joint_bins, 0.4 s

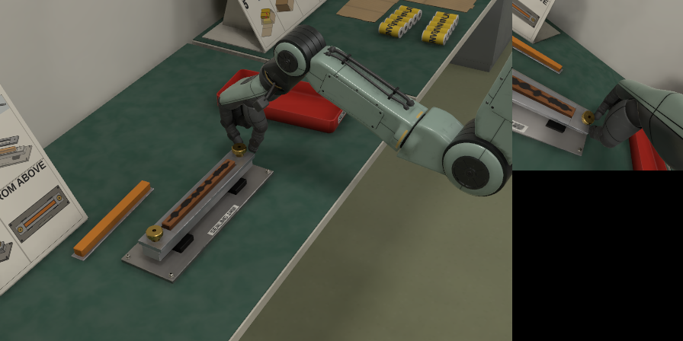R joints -12 9 102 -4 -75 3, 624 123 918, 0 -4 -100, 99 15 0, 4, tips 19 39 147, 21 74 149, 9 51 81, -13 49 73. Torso joints 740. Camera -263 871 1737, 60 -52 -61, -68 -74 -4

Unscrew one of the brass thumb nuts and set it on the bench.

128 128 128 128 128 128 58 128 125 128 128 131 128 128 128 131 128 128 132 128
